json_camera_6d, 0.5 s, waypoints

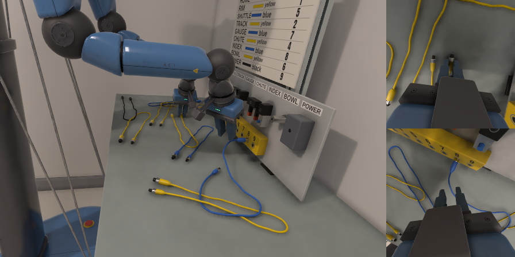R 100 13 696, 18 72 67, 76 33 -56, 26. L -52 -67 1054, -18 66 73, 98 4 20, 13. Base. Camera 362, 12 -92 -38
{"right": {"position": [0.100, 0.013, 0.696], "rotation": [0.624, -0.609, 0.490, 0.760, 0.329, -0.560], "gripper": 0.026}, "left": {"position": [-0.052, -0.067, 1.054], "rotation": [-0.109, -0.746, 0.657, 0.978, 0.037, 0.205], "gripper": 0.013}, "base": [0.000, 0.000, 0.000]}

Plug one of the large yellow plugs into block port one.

{"right": {"position": [0.069, 0.023, 0.672], "rotation": [0.332, -0.698, 0.634, 0.943, 0.221, -0.250], "gripper": 0.026}, "left": {"position": [-0.049, -0.089, 1.045], "rotation": [-0.104, -0.745, 0.659, 0.979, 0.039, 0.200], "gripper": 0.000}, "base": [0.000, 0.000, 0.000]}
